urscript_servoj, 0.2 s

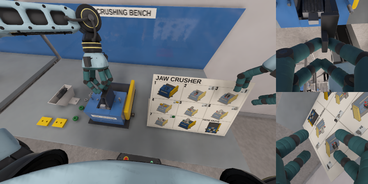R joints 144 81 -108 121 116 -115 15, 331 -332 314, 0 -1 -100, 87 49 0, 36, tips 19 -26 131, 19 26 131, -19 26 131, -19 -26 131. L joints -42 139 51 104 -34 97 -46, 346 178 260, -49 -5 -87, -4 -100 8, 1, tips 18 12 129, 19 -5 130, -19 -5 130, -19 4 130. Torso joints 633. Camera 128 6 545, 60 5 -80, 9 -100 0
servoj([2.5183, 1.4054, -1.8923, 2.1054, 2.0311, -2.0157, 0.2609]) # right
rq_move(172) # right
set_thumb([0.019, -0.026, 0.131]) # right
set_index([0.019, 0.026, 0.131]) # right
set_middle([-0.019, 0.026, 0.131]) # right
set_ring([-0.019, -0.026, 0.131]) # right
servoj([-0.7367, 2.4267, 0.8933, 1.8233, -0.5906, 1.6924, -0.8080]) # left
rq_move(252) # left
set_thumb([0.018, 0.012, 0.129]) # left
set_index([0.019, -0.005, 0.130]) # left
set_middle([-0.019, -0.005, 0.130]) # left
set_ring([-0.019, 0.004, 0.130]) # left
set_torso([0.633])

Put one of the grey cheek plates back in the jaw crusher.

servoj([2.5185, 1.4066, -1.8922, 2.1065, 2.0308, -2.0160, 0.2609]) # right
rq_move(171) # right
set_thumb([0.019, -0.026, 0.132]) # right
servoj([-0.7426, 2.4251, 0.8897, 1.8303, -0.5969, 1.6788, -0.8101]) # left
rq_move(255) # left
set_thumb([0.019, -0.016, 0.111]) # left
set_index([0.021, 0.035, 0.093]) # left
set_middle([-0.019, 0.035, 0.092]) # left
set_ring([-0.019, -0.036, 0.091]) # left
